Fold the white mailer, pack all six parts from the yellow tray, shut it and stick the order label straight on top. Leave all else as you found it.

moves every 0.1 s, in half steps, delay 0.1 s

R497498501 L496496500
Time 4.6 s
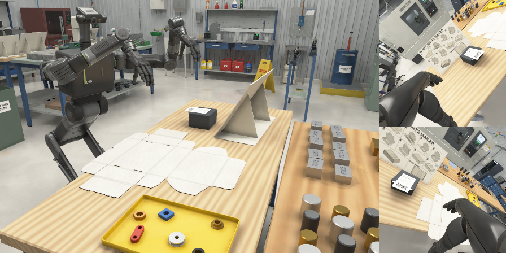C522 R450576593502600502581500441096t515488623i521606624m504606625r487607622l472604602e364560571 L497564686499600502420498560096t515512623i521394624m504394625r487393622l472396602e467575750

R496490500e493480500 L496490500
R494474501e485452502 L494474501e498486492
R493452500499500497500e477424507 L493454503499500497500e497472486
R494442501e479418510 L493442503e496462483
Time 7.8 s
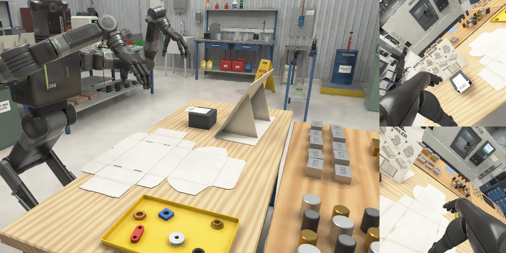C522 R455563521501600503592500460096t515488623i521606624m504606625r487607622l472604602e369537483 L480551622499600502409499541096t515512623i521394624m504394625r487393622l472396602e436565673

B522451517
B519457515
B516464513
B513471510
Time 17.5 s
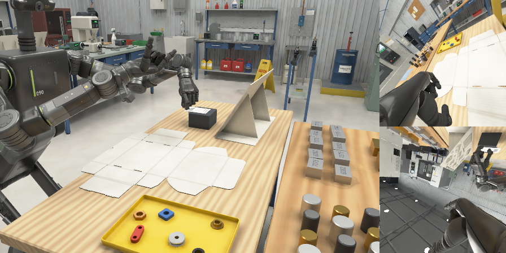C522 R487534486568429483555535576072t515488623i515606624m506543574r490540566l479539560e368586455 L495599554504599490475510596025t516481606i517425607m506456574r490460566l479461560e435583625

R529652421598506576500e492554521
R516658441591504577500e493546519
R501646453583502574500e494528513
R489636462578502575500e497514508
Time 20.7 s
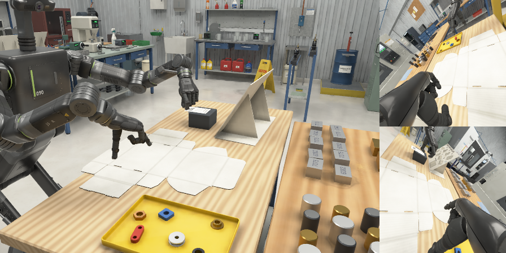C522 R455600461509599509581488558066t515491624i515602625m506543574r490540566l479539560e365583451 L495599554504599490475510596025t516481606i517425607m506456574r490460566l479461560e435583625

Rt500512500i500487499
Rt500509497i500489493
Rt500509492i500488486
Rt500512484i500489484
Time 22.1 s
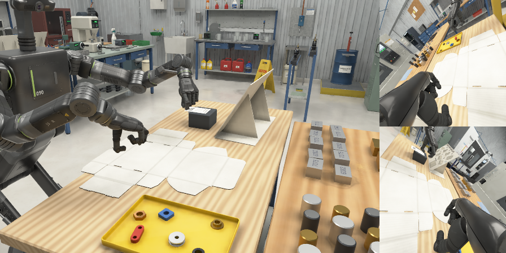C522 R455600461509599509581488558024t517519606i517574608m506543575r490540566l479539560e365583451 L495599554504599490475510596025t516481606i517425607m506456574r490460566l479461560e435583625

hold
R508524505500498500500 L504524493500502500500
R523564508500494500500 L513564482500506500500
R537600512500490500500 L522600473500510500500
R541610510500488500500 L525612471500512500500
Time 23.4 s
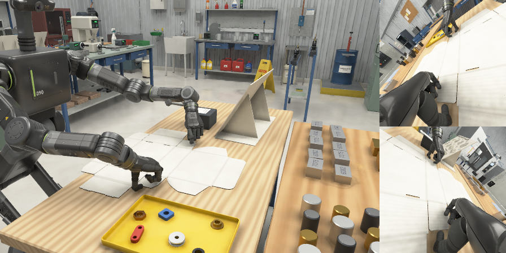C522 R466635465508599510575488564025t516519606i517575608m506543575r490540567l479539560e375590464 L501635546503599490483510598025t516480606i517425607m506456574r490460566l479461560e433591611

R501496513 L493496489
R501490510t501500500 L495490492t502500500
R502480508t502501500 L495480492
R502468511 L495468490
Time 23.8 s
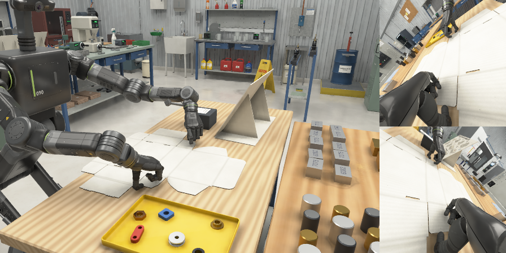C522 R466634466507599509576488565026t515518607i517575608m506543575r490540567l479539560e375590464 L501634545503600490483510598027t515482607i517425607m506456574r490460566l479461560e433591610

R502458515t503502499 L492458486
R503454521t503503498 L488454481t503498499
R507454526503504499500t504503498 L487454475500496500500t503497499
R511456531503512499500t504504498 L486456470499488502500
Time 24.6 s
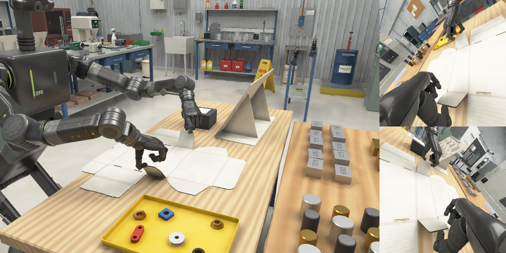C522 R470619474510599508583488555022t517522605i517575608m506543575r490540567l479539560e374587462 L498618537505599490471511595025t515480606i517425607m506456574r490460566l479461560e434589610

R523508543502520501500t504499501 L483508449500480500500
R521516542502520501500t503498502 L485518453502480501500
R520524539500520500500t501497503 L486526455502480501500t503501502
R518530535500520500500t499495503 L489532462500480500500t501504503
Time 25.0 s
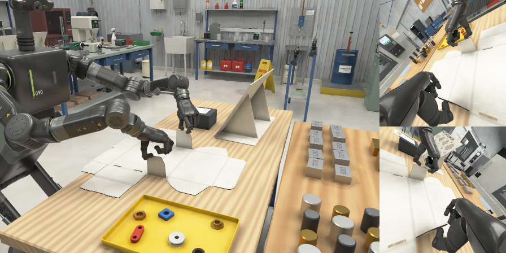C522 R475617482511599508589487543019t522525604i517575608m506543575r490540567l479539560e376589465 L495617528506599491459511591019t522475604i517425607m506456574r490460566l479461560e434589608

R516534531499520502500t497493504 L491534466500480500500t498506503
R515514533499520497500t497496502 L490512468498480499500t497503501
R508514529499520497500t497499500 L484512473498480499500t497502500
R506518528499520497500t497500500 L484516476498480499500t497501500
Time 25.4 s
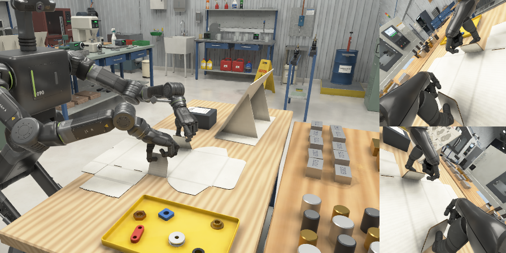C522 R479623488511599506594488531026t517518607i517575608m506543575r490540567l479539560e376593468 L494623521506599492447510584025t518481606i517425607m506456574r490460566l479461560e432593606

R507522523500520500500t498500499 L489522476498480499500t498501500
R508526517500520500500 L495526482500480500500
R506526513500514500500t501500500 L496526488501486498500
R504526512t502501500 L495524490
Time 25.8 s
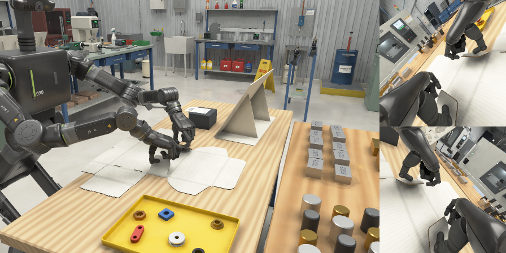C522 R481628492512599505597488519026t515518606i517575608m506543575r490540567l479539560e376596471 L493628517507599492437511577026t516482606i517425607m506456574r490460566l479461560e430596603

R504522509 L494522491500498500500t500499500
R500518507 L494518494
R500514504 L495514497t501499500
R500510504 L497510498
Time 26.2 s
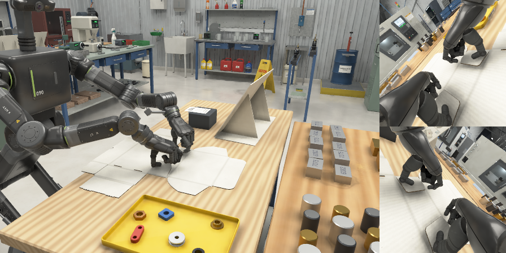C522 R482632493512599505597488519025t517519606i517575608m506543575r490540567l479539560e376597472 L492632516507599493437510577025t516481606i517425607m506456574r490460566l479461560e429598602

R499496502 L498494499t502500500
R497476501t501500500 L498476499
R497456498 L501456503
R494444494 L501446510
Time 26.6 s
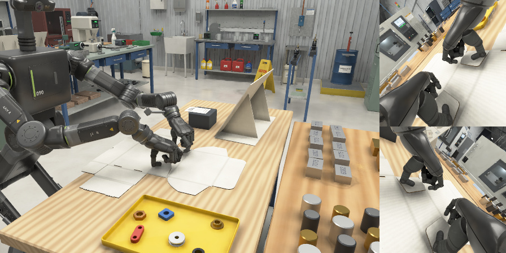C522 R482629493512599505597488519025t518519606i517575608m506543575r490540567l479539560e377596472 L492628516507599493437510577025t518481606i517425607m506456574r490460566l479461560e429597602

R490442482 L504442519t501500501
R487442473 L508442529t500500501
R483446463t499500500 L513444536t499500500
R481448462 L515448540
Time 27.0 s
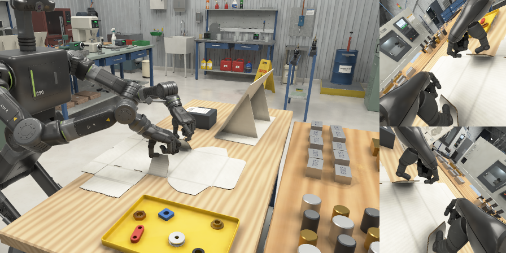C522 R480618488512599505597487519025t518519606i517575608m506543575r490540567l479539560e376592468 L494618520508599492437511577025t518481607i517425607m506456574r490460566l479461560e432593605

R482452458 L517450541
R482452460 L515450540t499500500
R486462470 L510464530
L504480517
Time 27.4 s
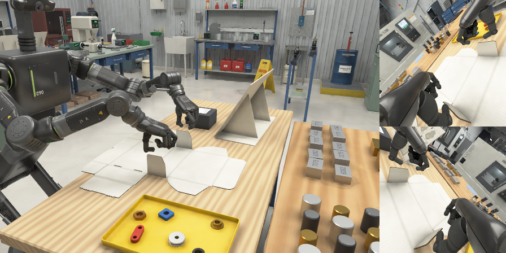C522 R477610481512599505597487519025t517519606i517575608m506543575r490540567l479539560e375589463 L497609528508599492437511577025t516481606i517425607m506456574r490460566l479461560e434589609

hold
hold
hold
hold
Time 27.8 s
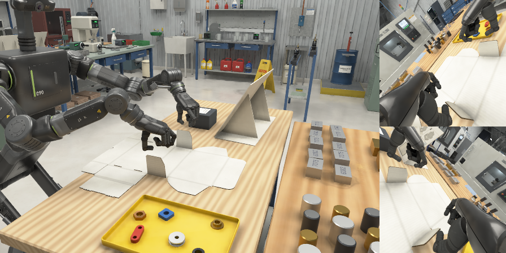C522 R477609480512599505597488519025t517519606i517575608m506543575r490540567l479539560e375589463 L497608528507599492437511577025t516481607i517425607m506456574r490460566l479461560e434589610

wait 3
R464500470500488500500 L493502548500512500500
R430504439500476500500 L489506595500524500500
R405508418500470500500 L488508627500530500500
R402510424500468500500 L485508625500532500500
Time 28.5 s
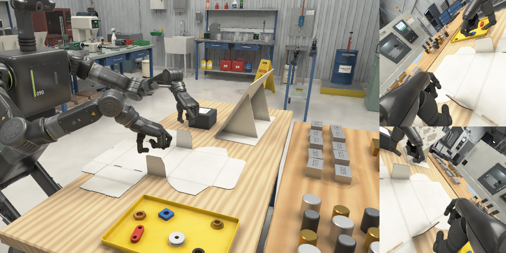C522 R468610473511599506595488528025t517519606i517575608m506543575r490540567l479539560e366591456 L496610540507599492444510582025t516481607i517425607m506456574r490460566l479461560e433592622

R401520428500468500500 L481520620500532500500e479510593
R401534435502470501500 L474532616500530500500
R401550447502472501500e418520462 L466550609499528502500
R406560457502476501500 L462560597499524502500
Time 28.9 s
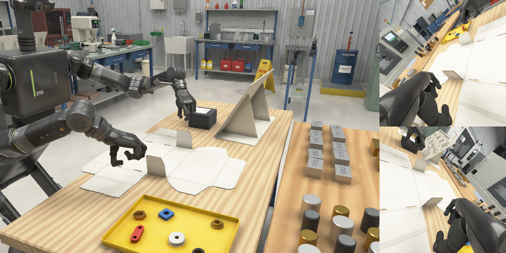C522 R448615459510599508588487547025t517519606i517575608m506543575r490540567l479539560e351595447 L492614563506599491462511592025t516481607i517425607m506456574r490460566l479461560e427595639

R422572467500480500500 L465572577500520500500
R441576477500484500500 L473576554500514500500
R465572487 L482572531502510501500
R486558496 L490558512
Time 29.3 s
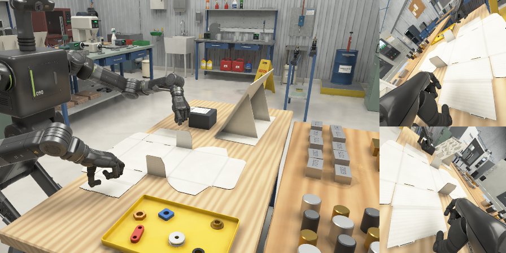C522 R435627453510599509581487557025t517519606i517575608m506543575r490540567l479539560e341599445 L486627576505599490473511596025t516481607i517425607m506456574r490460566l479461560e421599648

R497534508 L495534497
R502512515 L493514489
R504500519 L492500483
R505500518 L490500482t501500500
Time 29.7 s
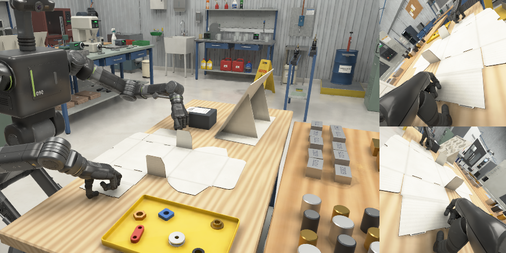C522 R433635454509599509581487558025t516519606i517575608m506543575r490540567l479539560e339602446 L485634576504599490475510596025t516481606i517425607m506456574r490460566l479461560e419602647

R505494510 L494494487
R504488509t501501500 L493486489
R504476509 L493476489
R503464514t503503499 L493464489t503498499
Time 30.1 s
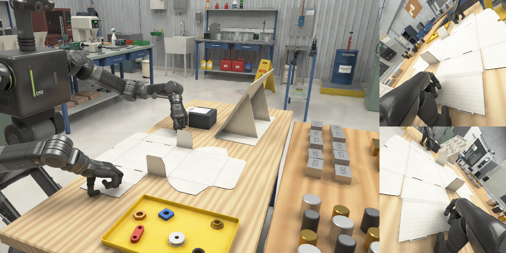C522 R434634455509599509581488558027t514517607i517575608m506543575r490540567l479539560e340602446 L484633575504600491475510596027t514483607i517425607m506456574r490460566l479461560e420601647

R504456519 L491456485t504497499
R506454525t505504498 L488454478
R510454530 L486456470t505496498
R514454537t506505498 L483456463
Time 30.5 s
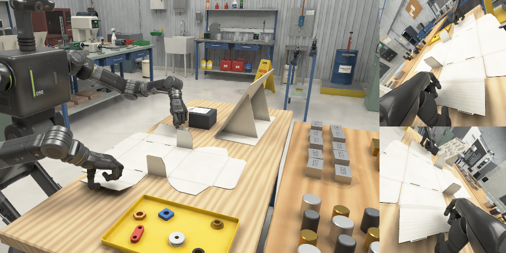C522 R435626457509599508581488558027t513517607i517575608m506543575r490540567l479539560e341599445 L483626573504599491475510596028t514483607i517425607m506456574r490460566l479461560e422599647

R516462546502500501500t507505498 L478464456t506495498
R517472551 L477474450t507495498
R520488555t507503499 L478488446
R517498548 L479498451499498502500t506498499
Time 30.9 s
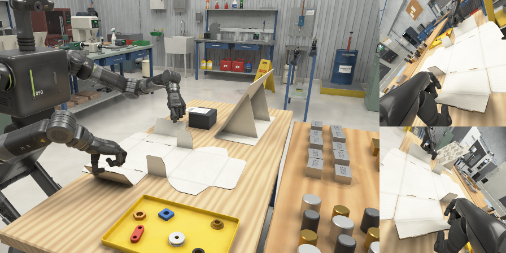C522 R438618464509599509580488558022t516522605i517575608m506543575r490540567l479539560e346598446 L481618566505599490475510596023t517479605i517425607m506456574r490460566l479461560e424597643

R502498515500502500500 L490498486
R485492479500506500500t504498502 L503490525499494502500t502502502
R473472464500512500500t503496502 L504472545500488500500t501504502
R470454472501516498500t499497502 L499452539498484499500t498503502
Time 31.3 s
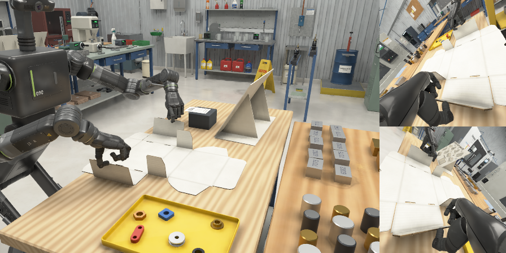C522 R438617465508599509582488556022t521522605i517575608m506543575r490540567l479539560e344597445 L480616565503599490473510596022t521478605i517425607m506456574r490460566l479461560e424597645

R479460484501512498500t496498501 L494458525498488499500t496502501
R490480494500506500500t495499501 L495480511500494500500t496501501
hold
Rt498500500
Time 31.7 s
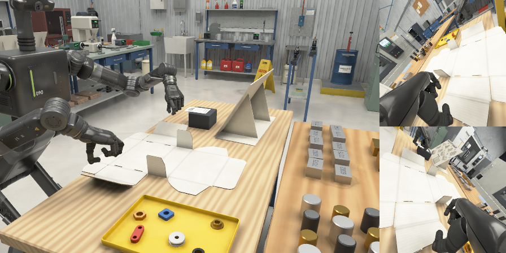C522 R435611463510599508585488551024t517520607i517575608m506543575r490540567l479539560e342595443 L479610569505599490467511594025t517480606i517425607m506456574r490460566l479461560e423595647

L500498500
hold
hold
R496498500 L499496502
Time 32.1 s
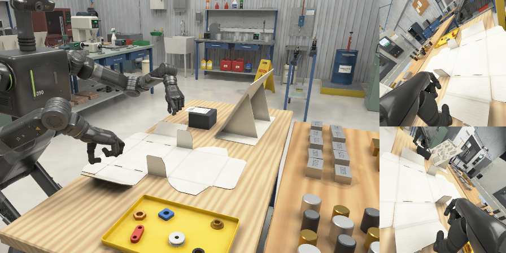C522 R435611463509599508585488551024t516520607i517575608m506543575r490540567l479539560e342595443 L480610569505599490466511594025t517481607i517425607m506456574r490460566l479461560e423595647

hold
hold
R497498501
hold
hold
